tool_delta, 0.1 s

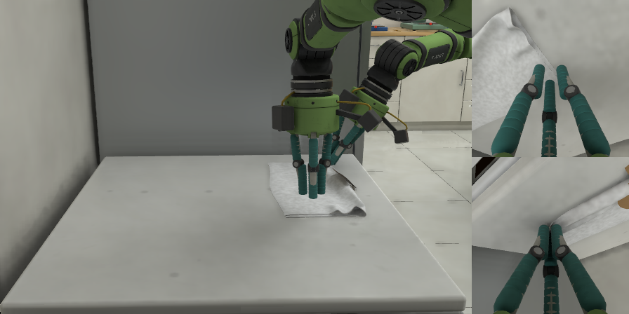R 193 328 1071, -50 87 -1, 1 0 -100, 4. L 119 299 815, 3 99 -10, -6 -10 -99, 19. Camera 1199, 0 29 96, 100 0 0

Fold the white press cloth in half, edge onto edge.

R500500500500500500496 L514460489514497534493
